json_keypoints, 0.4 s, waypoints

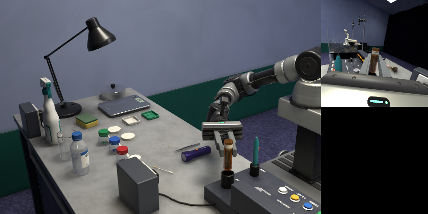R 550 137 168, 53 84 3, 85 -53 0, 25. Camera 1212 888 740, -46 -79 -39, -86 52 -4
{"arm": {"points": [485.5, 35.4, 164.8, 530.7, 148.8, 167.9, 568.7, 124.8, 167.9]}}

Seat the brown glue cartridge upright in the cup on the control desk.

{"arm": {"points": [485.0, 37.9, 141.9, 540.3, 144.9, 145.0, 557.6, 133.9, 144.9]}}
